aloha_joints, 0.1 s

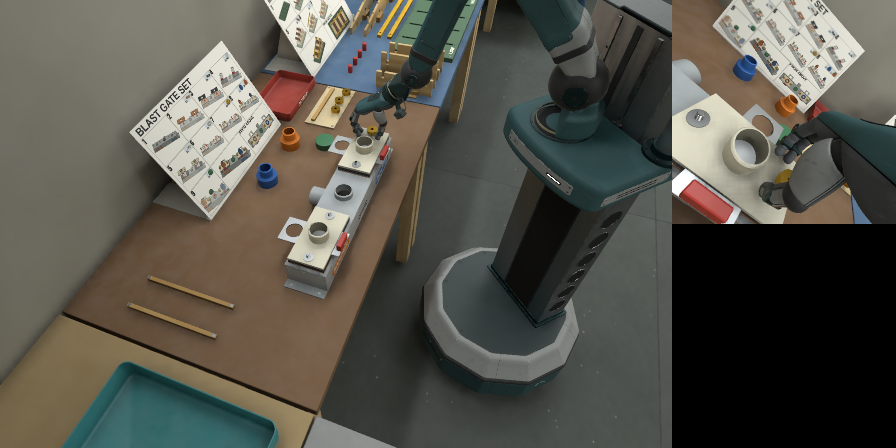R joints 48 31 132 -20 0, 379 -331 924, -1 0 -100, 68 -74 0, 38, tips 18 22 124, 24 75 125, 7 75 125. Torso joints 705. Base. Camera 844 593 1801, -22 -59 -78, -91 40 -4
[0.835, 0.538, 2.302, -0.341, -0.008, 0.40, 0.018, 0.022, 0.124, 0.024, 0.075, 0.125, 0.007, 0.075, 0.125, 0.705, 0.000, 0.000, 0.000]

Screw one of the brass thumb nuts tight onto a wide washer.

[0.832, 0.536, 2.310, -0.347, -0.004, 0.42, 0.016, 0.020, 0.124, 0.024, 0.075, 0.125, 0.007, 0.075, 0.125, 0.705, 0.000, 0.000, 0.000]
